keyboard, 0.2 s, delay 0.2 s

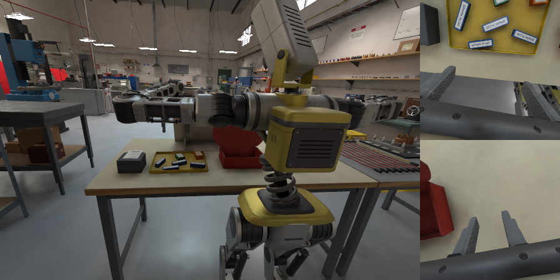R 509 282 984, -3 94 34, 100 0 9, 39. L -156 243 838, 0 100 0, 100 0 0, 110. Base. Camera 485, 1 32 95, 100 -5 0

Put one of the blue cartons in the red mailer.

L> d18 f23 w13 q14 x34
